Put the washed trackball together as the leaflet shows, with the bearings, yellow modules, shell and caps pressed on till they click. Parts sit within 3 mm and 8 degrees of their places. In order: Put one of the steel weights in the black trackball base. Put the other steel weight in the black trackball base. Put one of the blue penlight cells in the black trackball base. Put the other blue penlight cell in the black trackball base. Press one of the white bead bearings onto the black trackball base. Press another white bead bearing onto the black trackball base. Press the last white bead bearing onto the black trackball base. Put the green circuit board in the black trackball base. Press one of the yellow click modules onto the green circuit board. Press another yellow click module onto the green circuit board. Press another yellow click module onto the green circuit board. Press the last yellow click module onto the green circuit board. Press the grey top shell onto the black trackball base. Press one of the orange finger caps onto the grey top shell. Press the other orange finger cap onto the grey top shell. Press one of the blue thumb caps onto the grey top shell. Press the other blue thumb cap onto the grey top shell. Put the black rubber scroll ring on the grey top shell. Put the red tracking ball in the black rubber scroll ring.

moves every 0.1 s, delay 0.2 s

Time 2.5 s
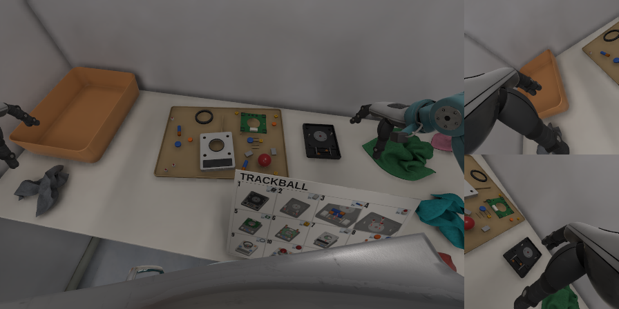C556 R586613341500600500486500599096t515488623i521606624m504606625e612588252 L381598326500600500514500401096t515512623i521394624m504394625e380583238 E491557

hold
R500495500
R500486500
R500475500
R500467500
R500467500
R500473500
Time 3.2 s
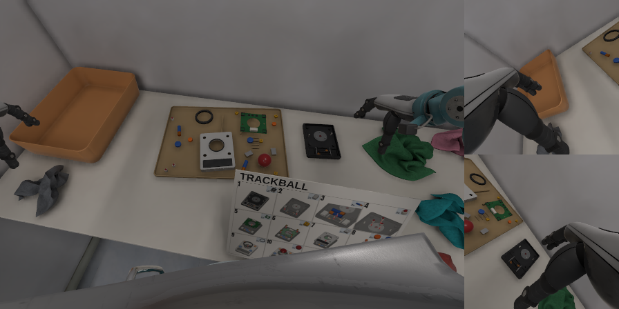C556 R586604340500600500486500599096t515488623i521606624m504606625e614585255 L381598326500600500514500401096t515512623i521394624m504394625e380583238 E491557

R500483500
R500493500
hold
hold
hold
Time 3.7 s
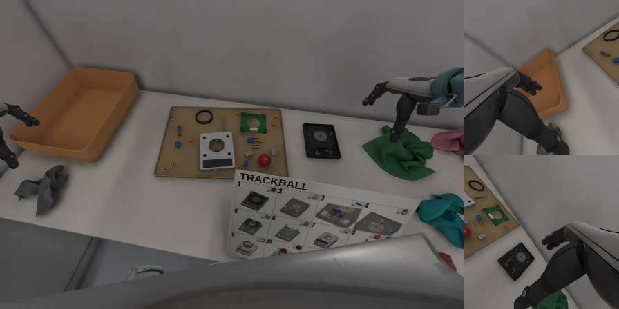C556 R586596340500600500486500599096t515488623i521606624m504606625e616581258 L381598326500600500514500401096t515512623i521394624m504394625e380583238 E491557

B500501496
B500502490
B499503484
B499504478
B499505472
B498506466
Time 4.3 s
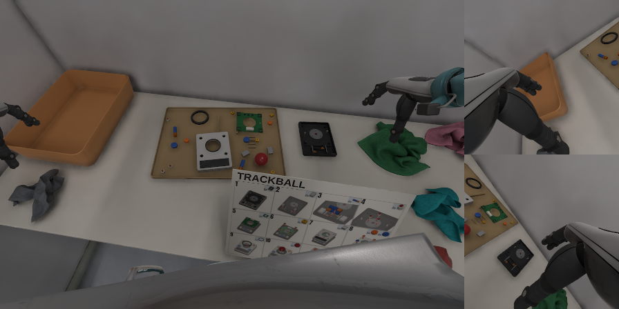C556 R586596340500600500486500599096t515488623i521606624m504606625e616581258 L381598326500600500514500401096t515512623i521394624m504394625e380583238 E492557

B498507461
B498508455
B498508450
B498509445
B498511441
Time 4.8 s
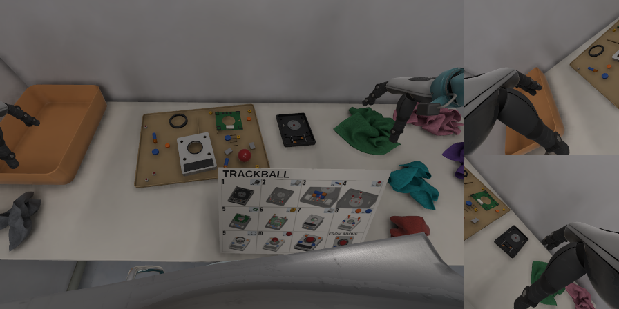C556 R586596340500600500486500599096t515488623i521606624m504606625e616581258 L381598326500600500514500401096t515512623i521394624m504394625e380583238 E492557

B497512437
B497512433
B497512429
B497513426
B497514424
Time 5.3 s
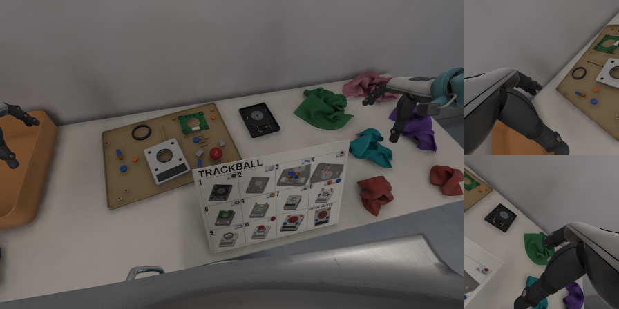C556 R586596340500600500486500599096t515488623i521606624m504606625e616582258 L381598326500600500514500401096t515512623i521394624m504394625e380583238 E492557

B497514422
B497514420
B497514419
B497514418
B497515418
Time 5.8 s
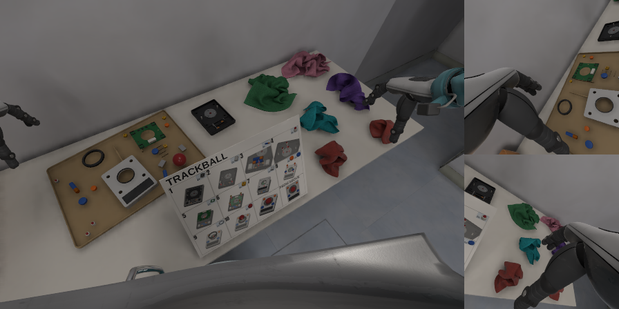C556 R586596340500600500486500599096t515488623i521606624m504606625e616582258 L381598326500600500514500401096t515512623i521394624m504394625e380583238 E492557

B497515418
B497515419
B497514421
B497514422
B497513424
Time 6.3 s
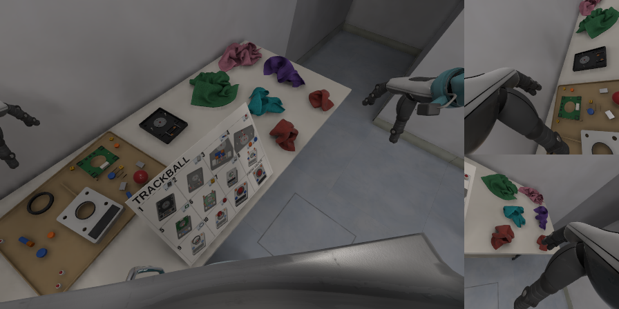C556 R586596340500600500486500599096t515488623i521606624m504606625e616582258 L381598326500600500514500401096t515512623i521394624m504394625e380583238 E492557

B497513427
B498512430
B498512433
B497511437
B497510442
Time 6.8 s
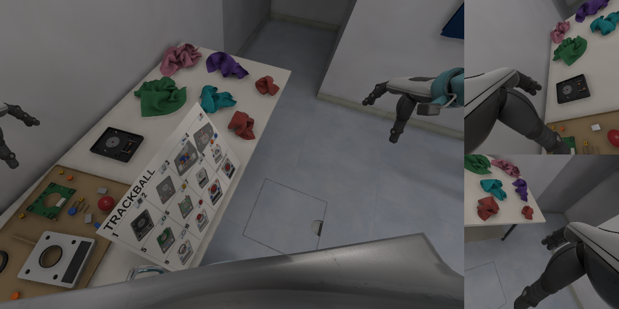C556 R586596340500600500486500599096t515488623i521606624m504606625e616582258 L381598326500600500514500401096t515512623i521394624m504394625e380583238 E491557

B498510446
B498509451
B498508456
B498507462
B499506467
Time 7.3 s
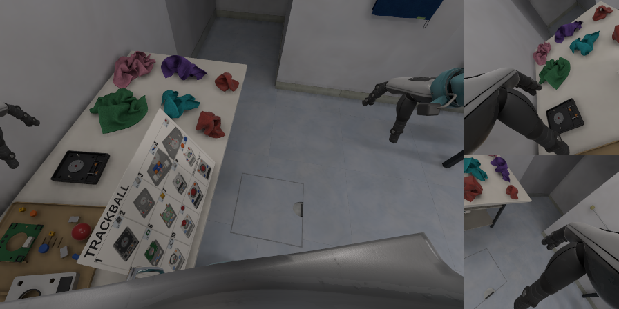C556 R586596340500600500486500599096t515488623i521606624m504606625e616582258 L381598326500600500514500401096t515512623i521394624m504394625e380583238 E492557

B499504473
B499503479
B499503485
B499502492
hold
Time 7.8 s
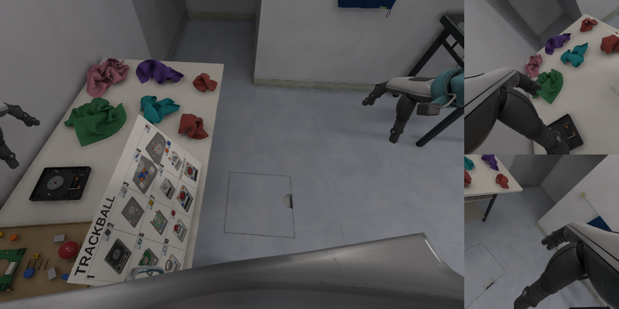C556 R586596340500600500486500599096t515488623i521606624m504606625e616581258 L381598326499600500514500401096t515512623i521394624m504394625e380583238 E491557

hold
hold
hold
hold
R500501500 L500501500
R500505500e501503500 L500505500e498503499
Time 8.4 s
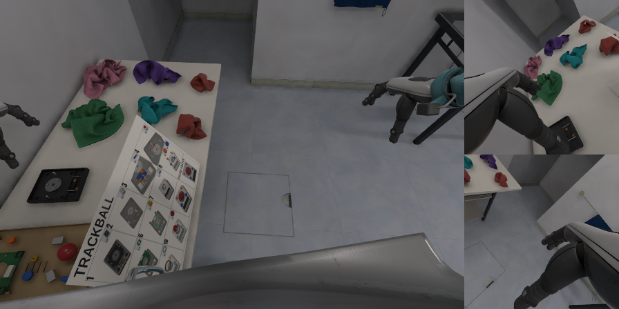C556 R586596340500600500486500599096t515488623i521606624m504606625e616581258 L381598326500600500514500401096t515512623i521394624m504394625e380583238 E491557

R500511500e503508500 L500511500e496507499
R500517500e503514500 L500517500e496513499
R500522500e502518499 L500523501e497517498
R500528500e501520497 L500528500e498520497
R500525500e501520499 L500525500e497519498
